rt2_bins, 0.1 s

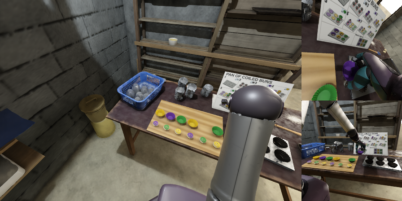R 632 -156 92, 0 0 -100, 79 -61 -1, 59, tips 15 9 124, 24 84 125, 6 83 125, -10 40 64, -21 40 58. Camera 19 183 743, 66 26 -70, 36 -93 0

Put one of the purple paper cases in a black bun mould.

0 133 112 128 129 129 121 104 128 128 128 128 128 128 128 128 128 128 128 128 128 128 128
